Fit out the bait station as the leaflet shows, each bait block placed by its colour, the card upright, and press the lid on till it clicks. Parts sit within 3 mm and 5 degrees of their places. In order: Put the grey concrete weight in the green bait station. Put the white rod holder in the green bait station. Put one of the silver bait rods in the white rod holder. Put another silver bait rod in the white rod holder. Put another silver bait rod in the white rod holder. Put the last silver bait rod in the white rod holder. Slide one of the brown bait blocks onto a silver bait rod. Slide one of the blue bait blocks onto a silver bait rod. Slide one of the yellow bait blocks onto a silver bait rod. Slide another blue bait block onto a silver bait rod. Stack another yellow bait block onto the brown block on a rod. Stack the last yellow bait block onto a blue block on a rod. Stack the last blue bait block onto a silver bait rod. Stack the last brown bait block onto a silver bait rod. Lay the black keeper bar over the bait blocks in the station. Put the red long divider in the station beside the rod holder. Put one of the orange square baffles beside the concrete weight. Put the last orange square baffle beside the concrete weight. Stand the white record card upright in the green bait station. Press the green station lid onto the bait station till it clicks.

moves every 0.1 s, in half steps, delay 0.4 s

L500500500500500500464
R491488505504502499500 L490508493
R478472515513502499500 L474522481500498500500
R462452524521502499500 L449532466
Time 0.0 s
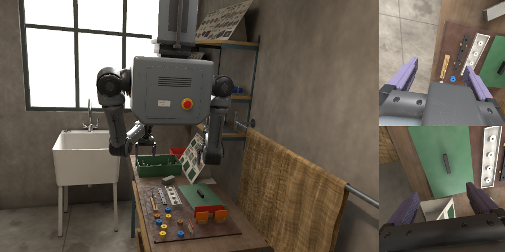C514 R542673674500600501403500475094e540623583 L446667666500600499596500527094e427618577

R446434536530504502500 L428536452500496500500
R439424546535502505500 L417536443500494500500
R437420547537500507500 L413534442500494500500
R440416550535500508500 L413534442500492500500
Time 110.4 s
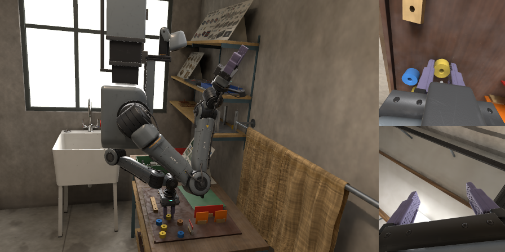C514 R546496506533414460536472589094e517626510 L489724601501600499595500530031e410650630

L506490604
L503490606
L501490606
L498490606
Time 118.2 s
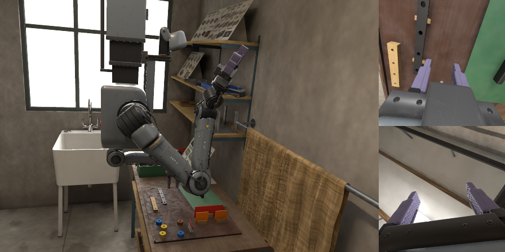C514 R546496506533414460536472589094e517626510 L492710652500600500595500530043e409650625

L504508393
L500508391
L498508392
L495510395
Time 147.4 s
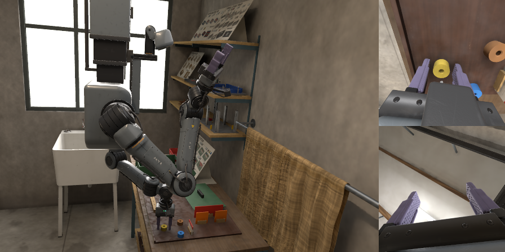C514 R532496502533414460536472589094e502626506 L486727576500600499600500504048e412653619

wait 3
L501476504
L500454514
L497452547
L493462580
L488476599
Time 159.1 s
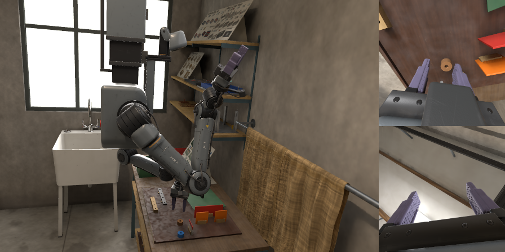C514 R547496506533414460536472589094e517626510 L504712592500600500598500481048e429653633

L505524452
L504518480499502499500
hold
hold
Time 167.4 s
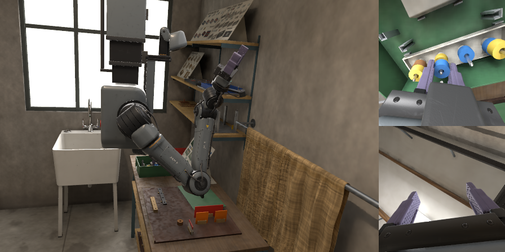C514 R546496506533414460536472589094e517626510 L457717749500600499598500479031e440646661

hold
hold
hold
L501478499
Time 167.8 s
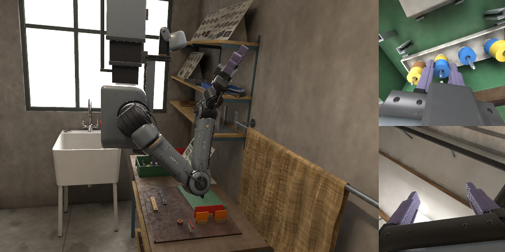C514 R546496506533414460536472589094e517626510 L457718749500600499598500479040e440646661

L503454494500500500508
L515442472
L529446446
L538468424500498500500
L543490411500496500500
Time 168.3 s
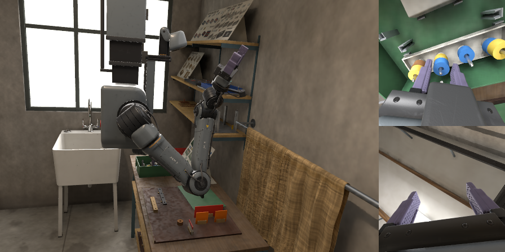C514 R546496506533414460536472589094e517626510 L457713748500600499598500479040e439647659

L544504404497496500500
L546506403497496500500
L542506401500496500500
L539508401500496500500
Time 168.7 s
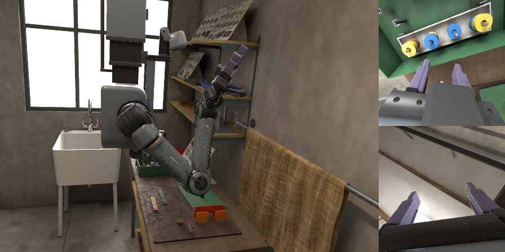C514 R546496506533414460536472589094e517626510 L465705733500600500598500480048e437651646

L540508400499494499500
L545506401499494499500
L542508401500494500500
L537510399500494500500
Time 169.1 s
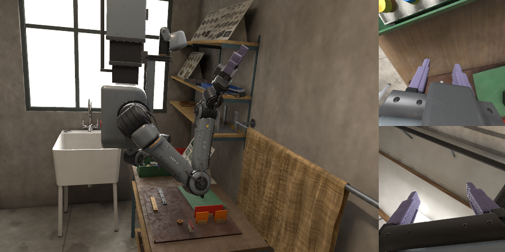C514 R546496506533414460536472589094e517626510 L474707711499600500599501483048e432653631

L533508398497494500500
L532504399497494500500
L532502399500494500500
L533504398500494500500
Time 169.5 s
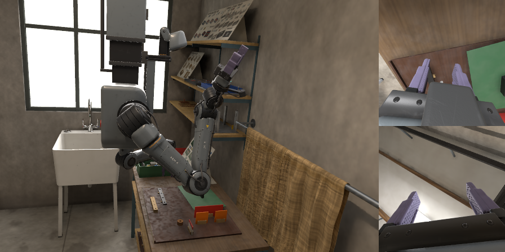C514 R546496506533414460536472589094e517626510 L483708689500600500599500488048e422653621

L533506395499494499500
L532506399499496499500
L529508399499496499500
L528508398500494500500
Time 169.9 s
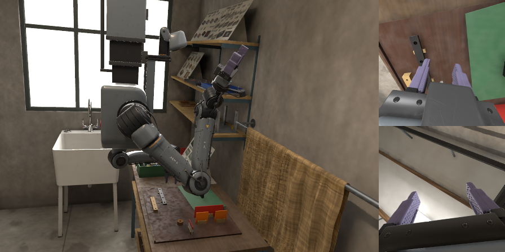C514 R546496506533414460536472589094e517626510 L490709666499600500600501493048e412651621

L523506396500494500500
L522506397499496499500
L523506396499496499500
L528506395500494500500
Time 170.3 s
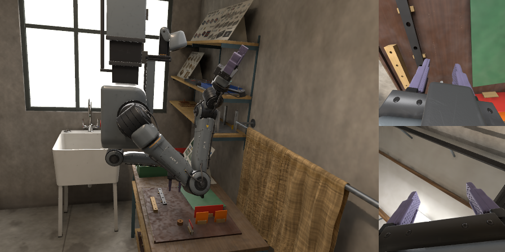C514 R546496506533414460536472589094e517626510 L497711643500600500600500497048e409650627

L525506398
L522504397497496500500
L518508396497496500500
L518514399
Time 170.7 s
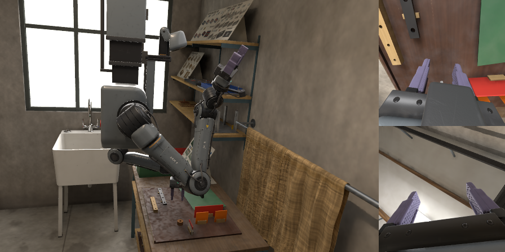C514 R546496506533414460536472589094e517626510 L501712620500600500600500501048e415651635

L513518423
L509520451499498499500
L504514477
L502504493
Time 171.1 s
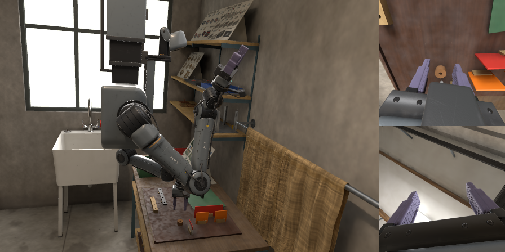C514 R546496506533414460536472589094e517626510 L505714597500600500600500504048e426653633

hold
hold
L497520500
L497540500
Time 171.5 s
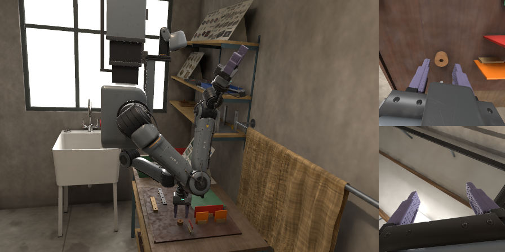C514 R546496506533414460536472589094e517626510 L507717590500600499600500505048e429653630

L497548500
L500542500
L501524501500502500500
hold
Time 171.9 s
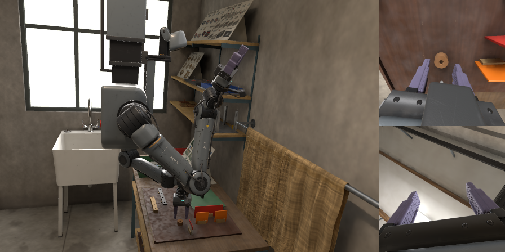C514 R546496506533414460536472589094e517626510 L506722590500600499600500504048e427653627

hold
L500500500500500500460
L499500499500500500460
L500500500500500500460
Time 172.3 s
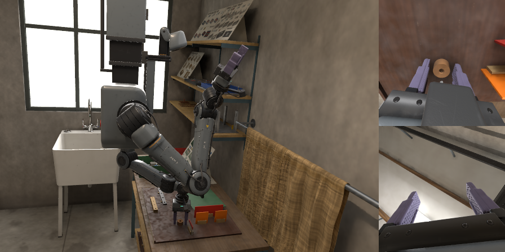C514 R546496506533414460536472589094e517626510 L506727590500600499600500504048e427653623

hold
L500500500
L500500500500500500465
L500500500
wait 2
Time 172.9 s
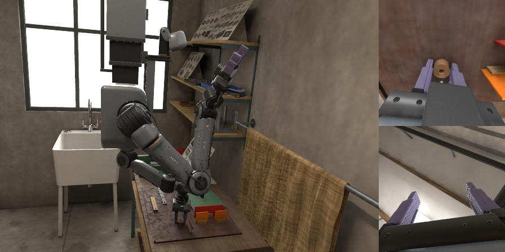C514 R546496506533414460536472589094e517626510 L506728590500600499600500504031e426653623

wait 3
L500478503
L498456513
L490452545
L483460579
L478476597
L479486601
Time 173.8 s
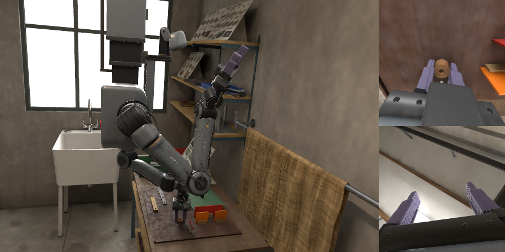C514 R546496506533414460536472589094e517626510 L506723591500600499600500504031e426653626

L478490600
L477490601
L475490602
L477490601
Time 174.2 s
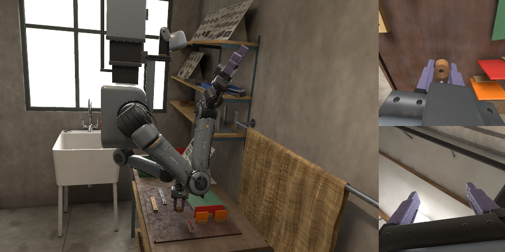C514 R546496506533414460536472589094e517626510 L502716611500600499600500504031e417652632

L477490601
L478490603
L478490605
L475488605
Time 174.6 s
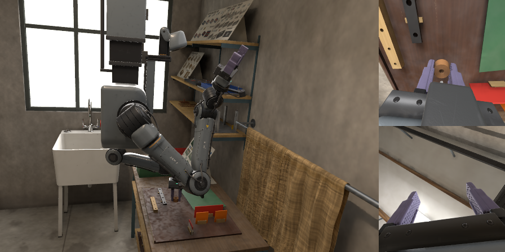C514 R546496506533414460536472589094e517626510 L497714634500600498600500504031e408650627

L474488604
L475490600
L479490601
L479490601501498501500
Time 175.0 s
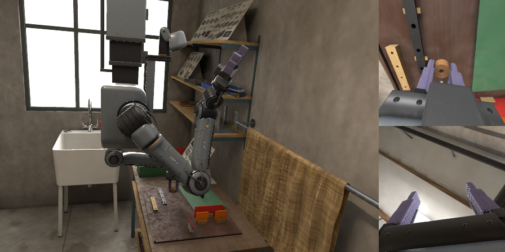C514 R546496506533414460536472589094e517626510 L491712657500600498600500504031e410650619

L478490603
L477490604
L477490598
L478488597
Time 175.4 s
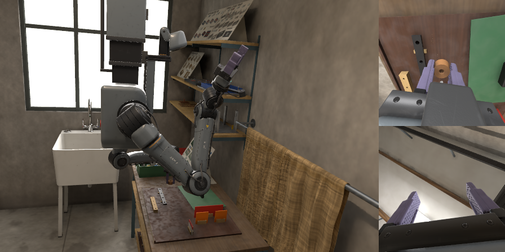C514 R546496506533414460536472589094e517626510 L486709679500600499600500504031e419652619

L478488600
L477490604
L475490605
L475488605
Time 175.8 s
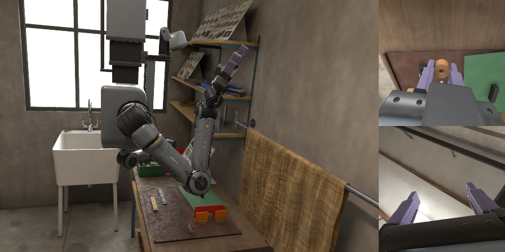C514 R546496506533414460536472589094e517626510 L481707701500600499600500504031e429653627

L477490604
L478492603
L477492601
L477496595
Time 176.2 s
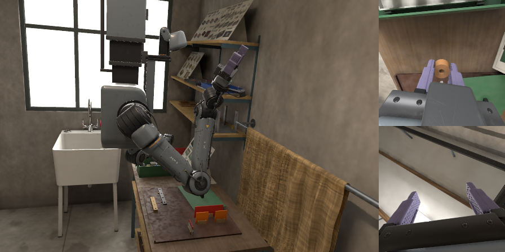C514 R546496506533414460536472589094e517626510 L476705724500600499600500504031e437652642

L483506573
L490514545
L495512518
hold
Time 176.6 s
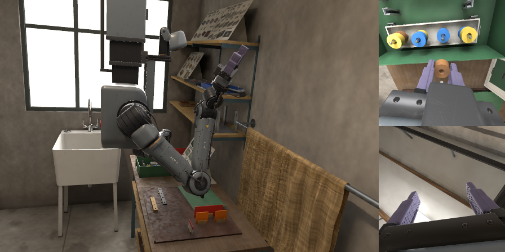C514 R546496506533414460536472589094e517626510 L471704746500600499600500504031e443646660

hold
hold
hold
L503510503
